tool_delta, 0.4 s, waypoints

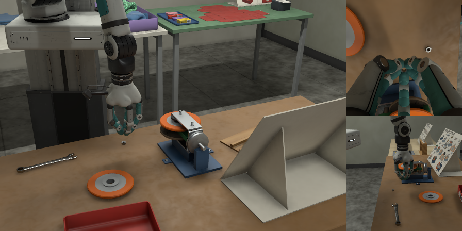R -140 576 1064, 0 100 0, 71 0 71, 9, tips 0 -13 146, 11 -4 147, 7 10 147, -8 10 147, -13 -4 147. Camera 664, 0 45 89, 100 -1 0

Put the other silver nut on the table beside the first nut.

R500501539500500529491t500507496i490501495m496495497r504489494l513504492
